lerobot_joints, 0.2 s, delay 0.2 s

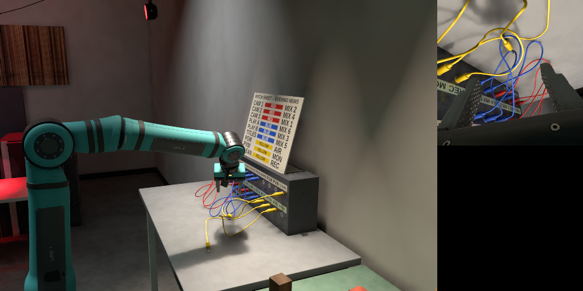R joints -19 -2 104 32 65 -73, 622 304 174, 8 54 -84, -99 15 0, 71. Camera 386 -944 604, 15 97 -20, 99 -16 -1
{"j1.pos": -18.7, "j2.pos": -1.9, "j3.pos": 104.2, "j4.pos": 32.4, "j5.pos": 64.8, "j6.pos": -73.2, "grip.pos": 64}

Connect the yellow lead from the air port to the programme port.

{"j1.pos": -18.6, "j2.pos": 2.5, "j3.pos": 108.4, "j4.pos": 45.4, "j5.pos": 61.2, "j6.pos": -90.2, "grip.pos": 20}
